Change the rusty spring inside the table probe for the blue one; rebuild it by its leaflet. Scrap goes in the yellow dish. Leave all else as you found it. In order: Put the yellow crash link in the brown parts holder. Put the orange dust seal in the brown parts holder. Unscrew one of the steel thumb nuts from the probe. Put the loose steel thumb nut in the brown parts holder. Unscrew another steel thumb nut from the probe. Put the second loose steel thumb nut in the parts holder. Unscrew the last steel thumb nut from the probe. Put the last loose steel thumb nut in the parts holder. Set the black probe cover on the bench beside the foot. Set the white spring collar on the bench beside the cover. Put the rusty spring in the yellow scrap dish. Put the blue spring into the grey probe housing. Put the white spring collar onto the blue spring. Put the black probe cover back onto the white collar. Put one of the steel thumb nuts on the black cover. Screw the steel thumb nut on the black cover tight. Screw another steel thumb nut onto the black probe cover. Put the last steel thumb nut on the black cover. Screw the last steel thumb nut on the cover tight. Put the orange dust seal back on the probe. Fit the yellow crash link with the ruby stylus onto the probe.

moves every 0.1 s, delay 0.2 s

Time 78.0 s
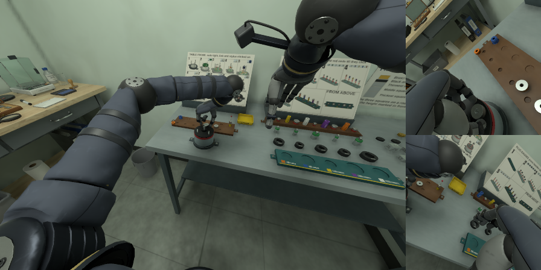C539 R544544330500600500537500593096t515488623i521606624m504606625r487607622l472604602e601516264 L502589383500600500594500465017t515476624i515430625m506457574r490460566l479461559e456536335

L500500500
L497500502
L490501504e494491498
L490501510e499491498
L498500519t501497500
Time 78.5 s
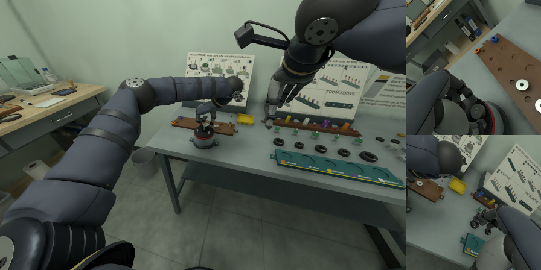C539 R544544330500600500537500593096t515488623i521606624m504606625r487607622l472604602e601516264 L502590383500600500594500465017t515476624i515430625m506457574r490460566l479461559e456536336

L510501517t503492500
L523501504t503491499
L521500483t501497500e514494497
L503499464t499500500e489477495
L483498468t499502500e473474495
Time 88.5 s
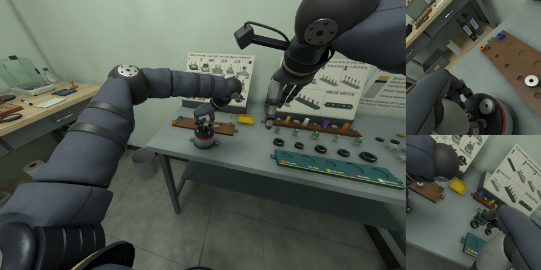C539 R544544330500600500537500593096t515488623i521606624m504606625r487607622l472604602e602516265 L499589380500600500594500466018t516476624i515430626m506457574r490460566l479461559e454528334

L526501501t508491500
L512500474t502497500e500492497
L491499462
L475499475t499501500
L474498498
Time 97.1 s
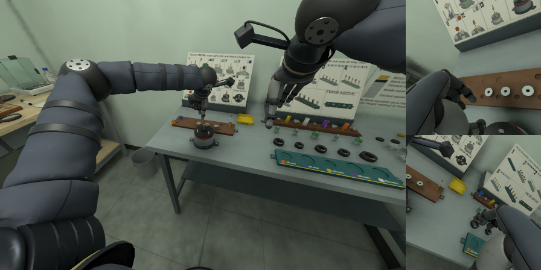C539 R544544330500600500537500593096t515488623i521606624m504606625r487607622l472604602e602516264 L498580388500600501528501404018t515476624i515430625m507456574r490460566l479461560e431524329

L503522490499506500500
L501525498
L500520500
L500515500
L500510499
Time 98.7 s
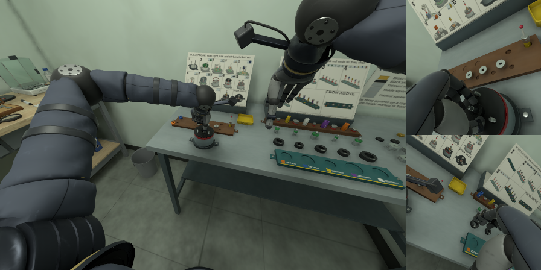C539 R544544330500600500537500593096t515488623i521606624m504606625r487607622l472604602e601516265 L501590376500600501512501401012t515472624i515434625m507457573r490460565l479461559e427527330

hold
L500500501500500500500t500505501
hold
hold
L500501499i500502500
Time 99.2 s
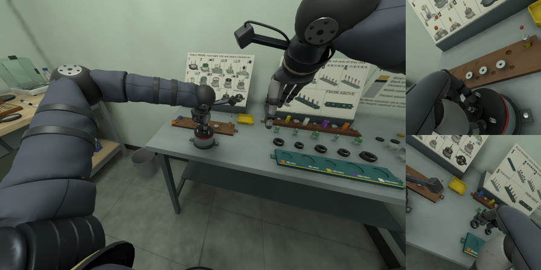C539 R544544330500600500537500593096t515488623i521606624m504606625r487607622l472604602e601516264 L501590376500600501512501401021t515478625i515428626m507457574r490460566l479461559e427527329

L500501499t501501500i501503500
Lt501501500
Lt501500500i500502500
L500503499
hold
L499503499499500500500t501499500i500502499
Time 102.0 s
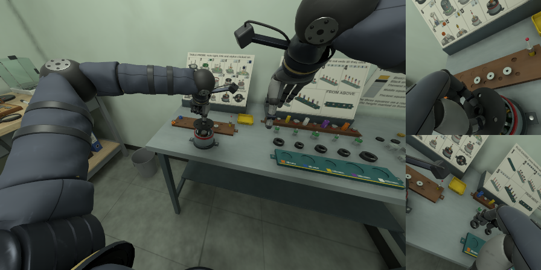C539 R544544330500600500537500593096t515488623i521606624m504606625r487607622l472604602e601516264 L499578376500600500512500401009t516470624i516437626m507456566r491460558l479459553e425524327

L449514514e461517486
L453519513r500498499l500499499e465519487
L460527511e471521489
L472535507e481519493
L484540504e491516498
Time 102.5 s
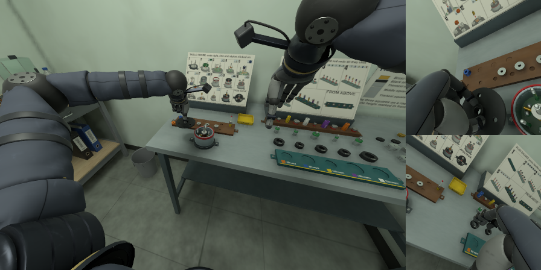C539 R544544330500600500537500593096t515488623i521606624m504606625r487607622l472604602e602516264 L477583382501600500512500401009t516470624i516437626m507455563r490458556l478459551e407531321

L493536502
L498528500
L500519499
L500513499
L500508500
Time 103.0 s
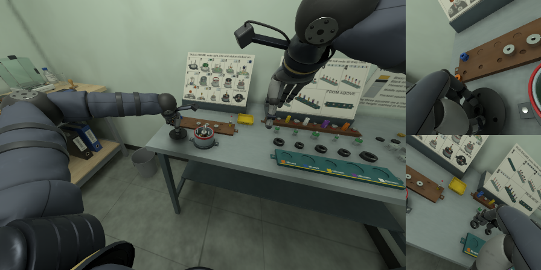C539 R544544330500600500537500593096t515488623i521606624m504606625r487607622l472604602e602516264 L468602385500600500512500401009t516470624i516437626m507455563r490457556l478458551e402539319

L500505500
hold
hold
L500501500t500492498i501508498
Lt500498500i500502500
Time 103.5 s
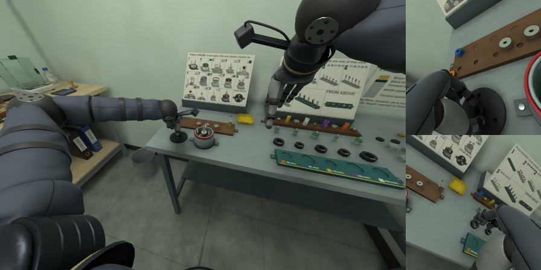C539 R544544330500600500537500593096t515488623i521606624m504606625r487607622l472604602e601516264 L468606385500600500512500401010t516471624i516437626m507455563r490457556l478458551e402540320

Lt500501500i500499500
Lt500502500i500498500
Lt500503500i500496500
Lt500504500i500494500m500500501
Lt500504500i500492500m500500502r500501502l500501501
Li500493500m499501506r500502506l501502505
Li499494500m499500506r500502505l500502504
Lm500500506r500503504l501502506
L500498500m500500505r500502503
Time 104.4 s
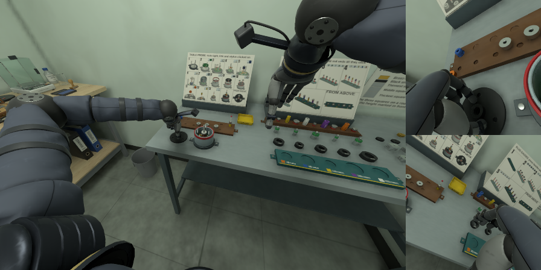C539 R544544330500600500537500593096t515488623i521606624m504606625r487607622l472604602e601516264 L468606385500600500512500401019t515476625i516430625m507456565r490458558l478459552e402540320

L500487500t499501500i499499500m500501504r500501503l501500504
L501473500i500502500l500500502
L504460498500500499500i500503500m500500502r500499502e498486495
L510454497e503481497
L523458494500501499500i500502500
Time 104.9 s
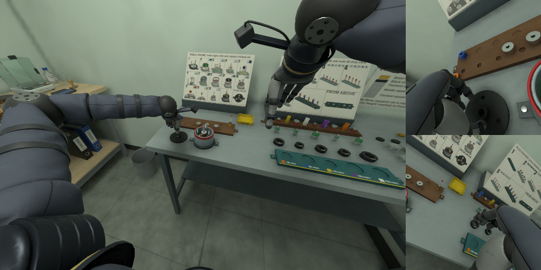C539 R544544330500600500537500593096t515488623i521606624m504606625r487607622l472604602e602516264 L468601385500600500512500401021t515477625i515426625m506457573r490461564l479461559e401539319

L535467490500500498500r500499501
L543478488500500498500
L547485487e533482513
L547489487500500499500e535483512
L542494488500500498500e532487510
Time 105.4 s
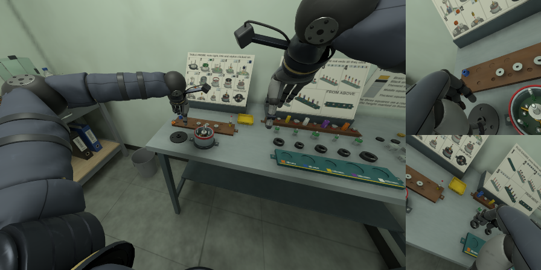C539 R544544330500600500537500593096t515488623i521606624m504606625r487607622l472604602e601516264 L482581381504600500512500401020t515477625i515429625m506456574r490460566l478461559e409530322

L527508492
L513521496500500499500t500499500
L503527499
L500526500
L500522500
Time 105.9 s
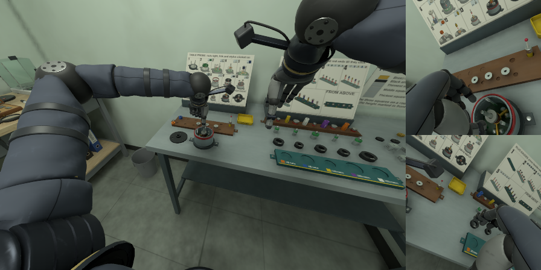C539 R544544330500600500537500593096t515488623i521606624m504606625r487607622l472604602e601516265 L500583376505600500512500401020t515477625i515429625m506456574r490459566l478461559e423526327

L500517499
L500513500
L500510500
L500505500
hold
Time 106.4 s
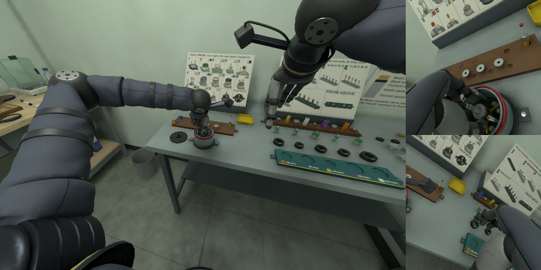C539 R544544330500600500537500593096t515488623i521606624m504606625r487607622l472604602e601516264 L500594376506600500512500401019t515477625i515429625m506456574r490459566l478461559e423530329

hold
Lt500495500i500505500
hold
Lt500495500i500506500
Lt500495500i500506500
Lt501500500i500506500
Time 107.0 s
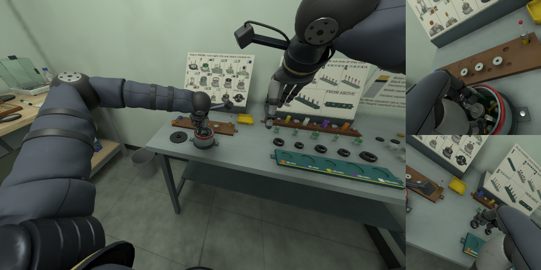C539 R544544330500600500537500593096t515488623i521606624m504606625r487607622l472604602e601516264 L500595376506600500512500401014t515473625i515432626m506456574r490459566l478461559e423531330

Lt500497499i500503499
Lt501493498i501507498m500500498r500500498l500500499
Lt500489497i501507497m500500497r500500497l501500497
L499497500
L499488500i501509498m500500497r500500497l501499497e499492497
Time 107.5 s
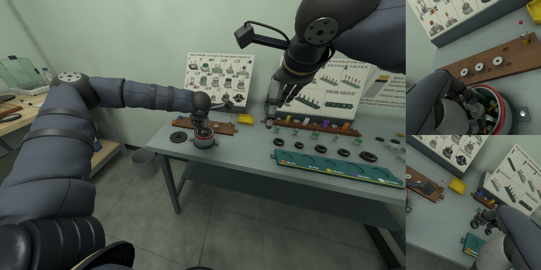C539 R544544330500600500537500593096t515488623i521606624m504606625r487607622l472604602e601516264 L500595376506600500512500401011t515472625i515436626m506456574r490459566l478461559e423531330

L500479500m500500497r500500497l501499497
L501474500t501491498m500500497
L498473500m500500497r500500497l500500498
L489475503
L478481506m500500497r500499497l500500498
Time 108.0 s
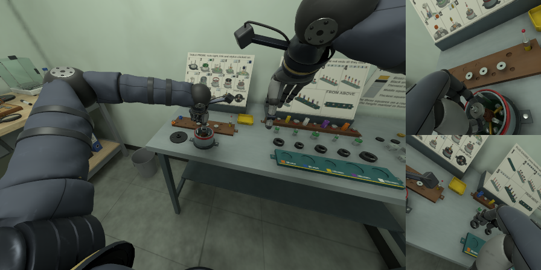C539 R544544330500600500537500593096t515488623i521606624m504606625r487607622l472604602e601516264 L500588376506600500512500401010t515471624i515436626m507456569r490460561l479460555e423528328

L466494509e472504488
L457505512m500500497l500499498e466510486
L454510513m500500497r499499498e465516486
L455514513e467519486
L461522511e473518487
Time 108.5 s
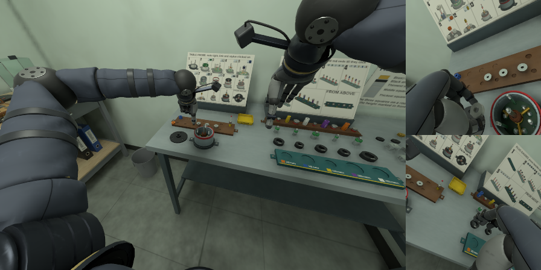C539 R544544330500600500537500593096t515488623i521606624m504606625r487607622l472604602e601516264 L486581380506600500512500401010t515471624i515436626m507456565r491459557l479460552e411528323

L470530508e480517490
L482534505e489515496
L492534502e495513500
L498528500e500507502
L500520500
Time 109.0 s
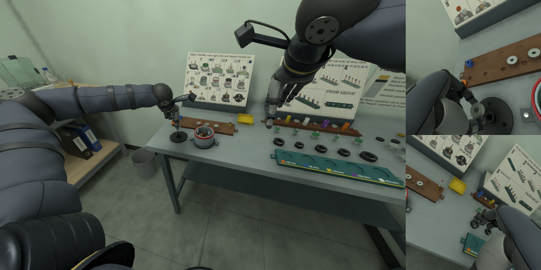C539 R544544330500600500537500593096t515488623i521606624m504606625r487607622l472604602e602516264 L468594385506600500512500401010t515471624i515436626m507456563r490458556l478459551e399538317

L501513500
L500509500
L500506499
L500504500
hold
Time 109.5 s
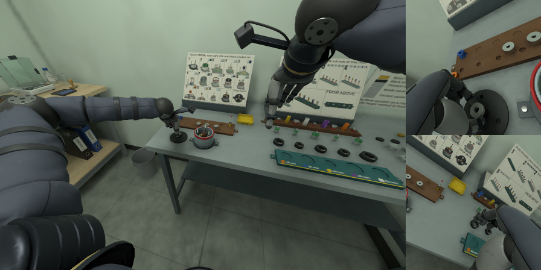C539 R544544330500600500537500593096t515488623i521606624m504606625r487607622l472604602e601516264 L467605385505600500512500401010t515471624i515436626m507456563r490458556l478459551e399541318

hold
hold
hold
Lt500491498m500499500r500499500l500499500
Lt500496499i501504499
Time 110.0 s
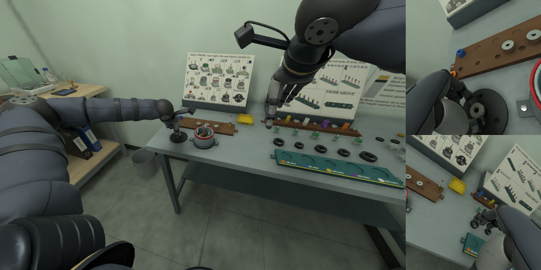C539 R544544330500600500537500593096t515488623i521606624m504606625r487607622l472604602e601516264 L467606385506600500512500401010t515471624i515436626m507456563r490458556l478459551e399541319

Lt500501500i500499500m500501500r500501500l500501500
Lt500502500i500498500m500501500r500501500l500501500
Lt500503500i499497500
Lt500503500i500496500
Lt500504500i500495500m500500502r500501502l501500501
Lt500501500i500497500m500500507r500501504l501501503
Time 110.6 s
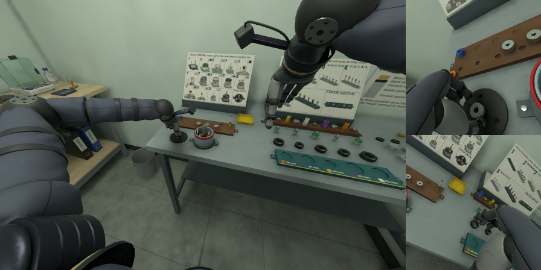C539 R544544330500600500537500593096t515488623i521606624m504606625r487607622l472604602e602516264 L467606385506600500512500401014t515474624i515434626m507456563r490459556l478459551e399541318

Lm500501507r500501507l501501506
L500491499m499500506
L500479499i500501500r500500504
L503465499m500500502r500500502l500500502
L509455498m500500502r500500502l500500502
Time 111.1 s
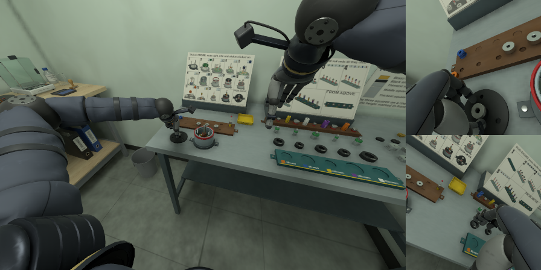C539 R544544330500600500537500593096t515488623i521606624m504606625r487607622l472604602e602516264 L467603385506600500512500401017t515476624i515430626m506457571r490460563l479460557e399541318

L521456494m500500502r500500502e512480504
L534465490500500500500m500500502e522476509
L544475488m500499502e530477513
L549483487e536480515
L548490487e537483514
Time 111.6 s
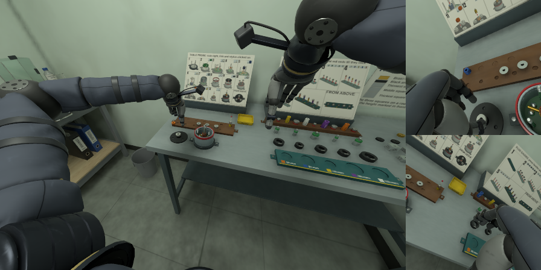C539 R544544330500600500537500593096t515488623i521606624m504606625r487607622l472604602e602516264 L478583382506600501512500401017t515476624i515430626m506457573r490460566l478460559e404532320

L544495487
L531506490
L515519495
L503527499
L500528501
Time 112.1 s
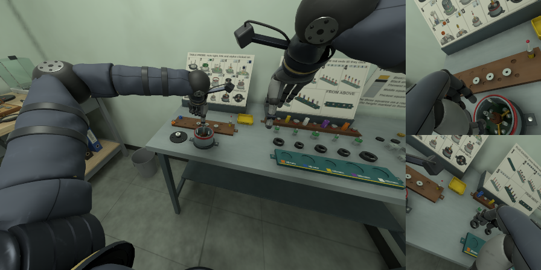C539 R544544330500600500537500593096t515488623i521606624m504606625r487607622l472604602e601516265 L499581376506600501512500401017t515476624i515430626m506456574r490460566l478460559e421525327

L500525500e501507503
L500520499
L500515499
L500513500
L499508501
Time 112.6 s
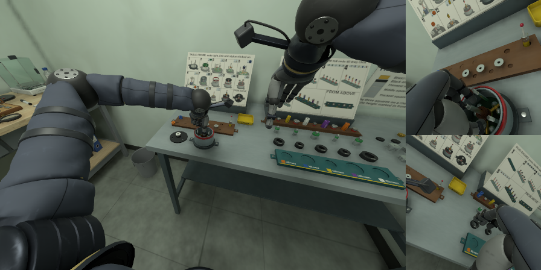C539 R544544330500600500537500593096t515488623i521606624m504606625r487607622l472604602e601516264 L500594376506600501512500401017t515476624i515430626m506456574r490460566l478460559e423529329

L500503500
hold
hold
Lt500499500i500503500
Lt500495500i500507500
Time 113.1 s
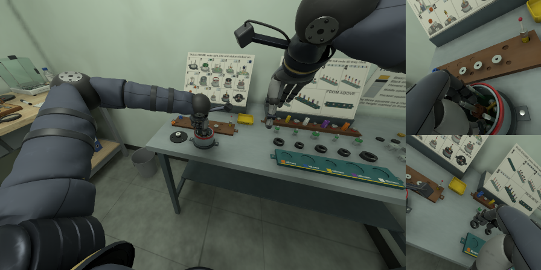C539 R544544330500600500537500593096t515488623i521606624m504606625r487607622l472604602e601516264 L500597376506600501512500401017t515476624i515431626m506456574r490460566l478460559e424531330

hold
L500499500t500495500i500507500
Lt500496500i501507500
Lt501498499i501505498
Lt501493498i502508497m500500497r500500498l501500499
L500493500t501492498r500500497l501500497
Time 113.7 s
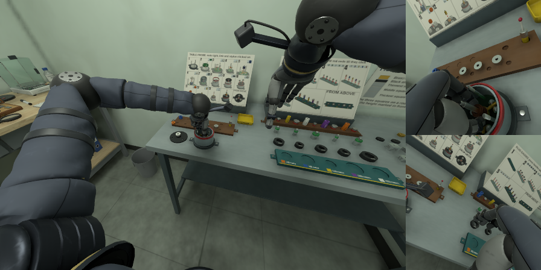C539 R544544330500600500537500593096t515488623i521606624m504606625r487607622l472604602e601516264 L500597376506600501512500401009t515471625i515438627m506456574r490460566l478460559e424531330

L500483500t501491498i501507498m500500497
L500474500m500500497r500500497
L500469500m500500497r500500497l500500498e498487495
L500469500501501500500i501508498m500500497l500500498e498486494
L501468500502502500500m500500497r500500497l500500498e498487494
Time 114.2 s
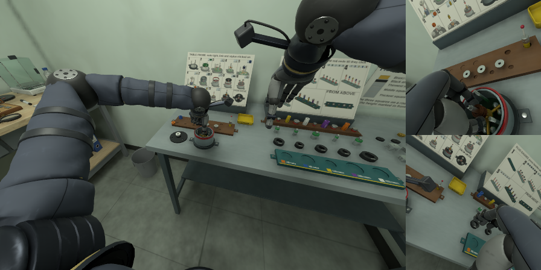C539 R544544330500600500537500593096t515488623i521606624m504606625r487607622l472604602e601516264 L500590376506600501512500401009t515471624i516439626m506456571r490460563l479460556e423529329

L511474507504505500500
L525484517507510499500m500500497r500499498l500499498
L536496525508512499500
L541502530509513499500e529504510
L542504531510513499500m500500499r500499499l500499499e531505510
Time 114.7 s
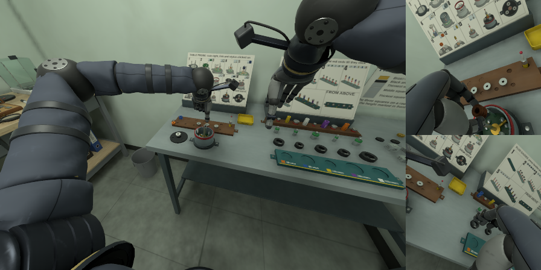C539 R544544330500600500537500593096t515488623i521606624m504606625r487607622l472604602e602516265 L505577380507600506504506400009t515471624i516439626m507456567r490460559l479460553e425524328

L541504530510512498500e530508509
L541504530510512498500e531512509
L542505531510513498500e532514508
L542505531510513498500e533515507
L542505531510513498500e535517506
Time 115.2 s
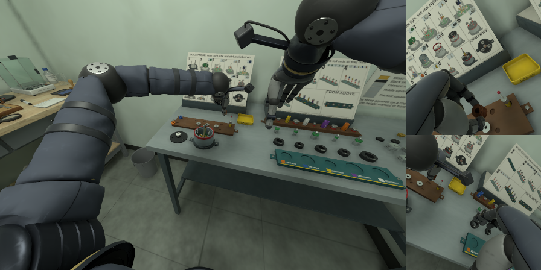C539 R544544330500600500537500593096t515488623i521606624m504606625r487607622l472604602e601516264 L527578397511597521481522404009t515471624i516439626m507456565r490459558l478459552e442528333

L542505531510513498500e538519504
L541506531510512498500e541523502
L539510530510512498500e541527499
L536516527510512498500e543530497
L527524520507509498500
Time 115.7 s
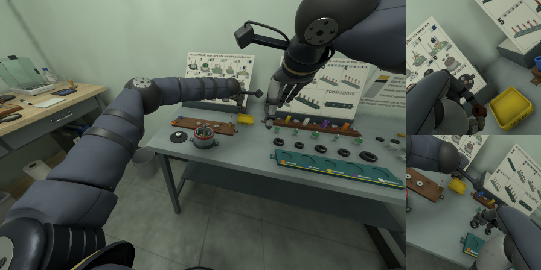C539 R544544330500600500537500593096t515488623i521606624m504606625r487607622l472604602e601516264 L550580414520592533460538417009t515471624i516439626m507456565r490459558l478459552e462537335

L515531512504504499500
L505529506
L501521502
L500512500
hold
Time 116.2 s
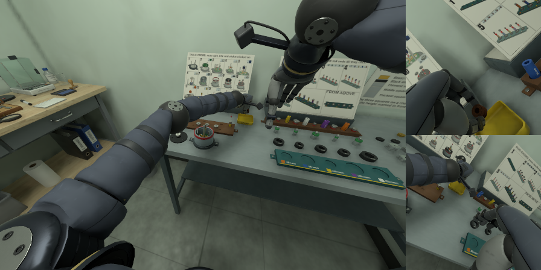C539 R544544330500600500537500593096t515488623i521606624m504606625r487607622l472604602e601516264 L562593423526589539451546426009t515471624i516439626m507456565r490459558l478459552e478552333

hold
hold
L499501500
L499507500
L499513500
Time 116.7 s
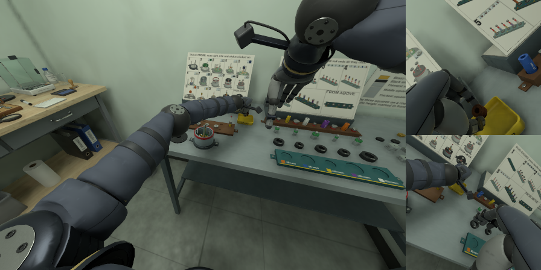C539 R544544330500600500537500593096t515488623i521606624m504606625r487607622l472604602e601516264 L562596423526588539451547426009t515471624i516439626m507456565r490459558l478459552e479553333

L500514500
L500512500
L500510500
L500508500
L500505500
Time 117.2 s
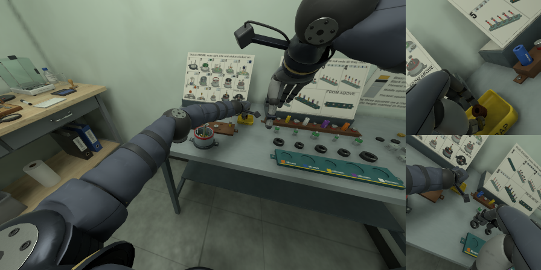C539 R544544330500600500537500593096t515488623i521606624m504606625r487607622l472604602e601516264 L562602423526588539451547426009t515471624i516439626m507456565r490459558l478459552e479557333

L500503500
hold
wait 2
Lt500496499i500504499
Lt501500500i500501500
Lt500502500i500499500
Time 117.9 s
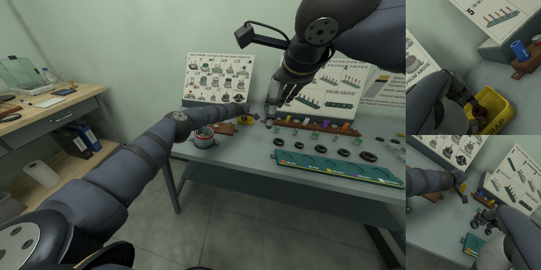C539 R544544330500600500537500593096t515488623i521606624m504606625r487607622l472604602e601516264 L562604424526588539451547426009t515471624i516439626m507456565r490459558l478459552e480559333

Lt500503500i500497500
Lt500504500i500496500
Lt500506500i500492500m500500502r500500502l500501501
Lt500506500m500499504l501502503
Lt499506500m500500504r500501506l501502503
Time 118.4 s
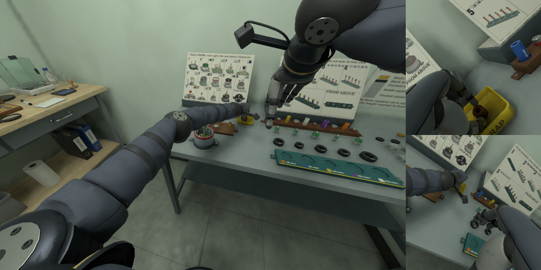C539 R544544330500600500537500593096t515488623i521606624m504606625r487607622l472604602e601516264 L562604424526588539451547426013t515474624i516436626m507456565r490459558l478459552e480559333

Lm500500506l500501505
Li499500499r500501504
L500494500t500503500m500501504l500500503
L500482500m500500502r500500502
L496468500t500499500l501500502e490478503
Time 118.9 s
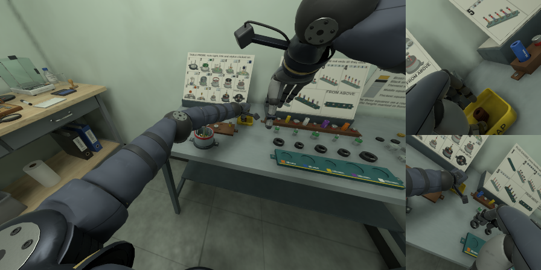C539 R544544330500600500537500593096t515488623i521606624m504606625r487607622l472604602e601516264 L562604424526588539451547426022t515479624i516430626m507456572r491460564l478461557e480558333

L489458500500499500500t500495500e483471505
L476461501498497500500m500500501l500500501e472471506
L462474502494495501500e464476506
L452488503492493502500e460481505
L449496503492493502500e460486504
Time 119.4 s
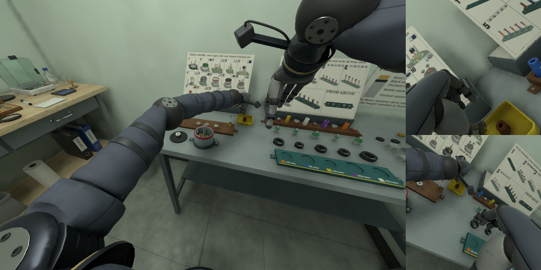C539 R544544330500600500537500593096t515488623i521606624m504606625r487607622l472604602e601516264 L557588424525589539453546425020t515478624i515430625m507456574r491460566l479461560e472547335

L448499502493493501500
L448499502493493501500
L448499503493493502500
L448500503493493502500e467494497
L448500503493493502500e469494496
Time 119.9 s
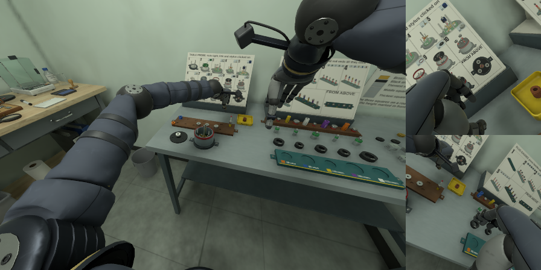C539 R544544330500600500537500593096t515488623i521606624m504606625r487607622l472604602e601516264 L529585425518594530463535414019t515476624i515429625m507456574r491460566l479461560e450540337

L449499503493493502500e471496495
L449500502493493502500e472498494
L448499503493493501500e474500495
L448499503492493501500e476500494
L448500503493493502500e478499493
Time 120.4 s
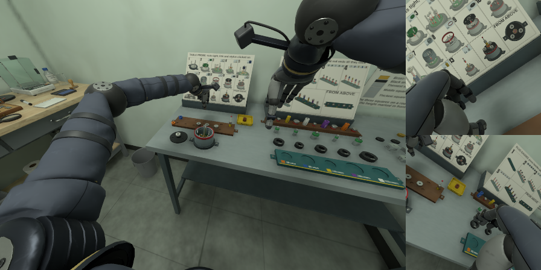C539 R544544330500600500537500593096t515488623i521606624m504606625r487607622l472604602e602516264 L501585426512597520474522406019t515476624i515429625m507456574r491460566l479461560e433538334

L449502503493493502500e481501494
L450506503492493502500e484504495
L458515503492493502500e491506498
L472526502493493502500
L486528501495494501500
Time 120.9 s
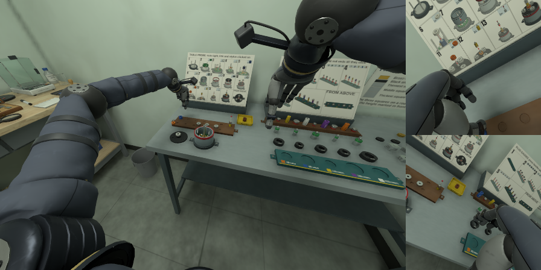C539 R544544330500600500537500593096t515488623i521606624m504606625r487607622l472604602e601516264 L473586427508599507486508401019t515476624i515429625m507456574r491460566l479461560e422539331

L496522501497496501500
L500512501
L500505499
hold
hold
